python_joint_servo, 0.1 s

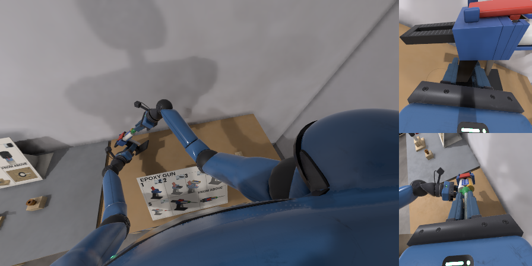R joints -17 32 75 40 -76 131, 654 99 281, 26 72 -64, 93 -38 -5, 13. L joints 11 16 58 74 -38 119, 681 193 101, 80 -45 -39, -29 -86 42, 34. Torso joints 809. Base. Camera 97 -28 903, 52 -22 -82, -39 -92 0
right.servo_j([-0.289, 0.561, 1.313, 0.692, -1.327, 2.293])
right.gripper.move(0.013)
left.servo_j([0.184, 0.276, 1.009, 1.284, -0.665, 2.081])
left.gripper.move(0.034)
torso.move(0.809)
base.move(0.000, 0.000, 0.000)

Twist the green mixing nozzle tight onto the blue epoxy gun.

right.servo_j([-0.288, 0.564, 1.312, 0.693, -1.333, 2.297])
right.gripper.move(0.028)
left.servo_j([0.182, 0.271, 1.020, 1.272, -0.659, 2.096])
left.gripper.move(0.001)
